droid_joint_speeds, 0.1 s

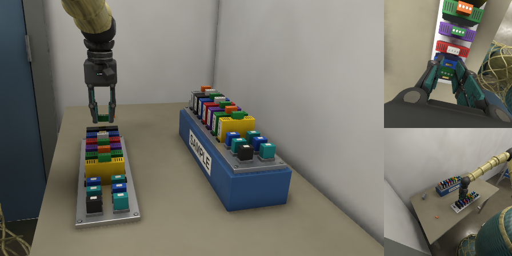R joints 128 37 59 131 -70 -67 -7, 525 -72 132, 0 0 -100, -100 2 0, 29. Torso joints 555. Base. Camera 542 -950 435, 24 90 -37, 97 -24 5

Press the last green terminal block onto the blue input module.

[-0.07, -0.02, -0.07, 0.05, -0.13, 0.09, -0.07, 1.00, 0.001, 0.000, 0.000, 0.00]
